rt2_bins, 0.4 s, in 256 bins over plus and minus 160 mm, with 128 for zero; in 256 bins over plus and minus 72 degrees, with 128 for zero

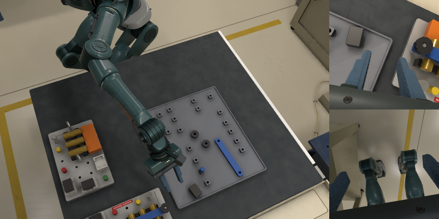R 416 -29 228, 0 0 -100, 0 -100 0, 110. L 283 863 91, 3 57 -82, 100 -7 -1, 39. Base. Camera 516 1039 1034, -35 -37 -86, -77 63 4

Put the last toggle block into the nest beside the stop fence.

0 128 128 128 128 128 128 0 94 158 109 130 127 130 164 128 128 128
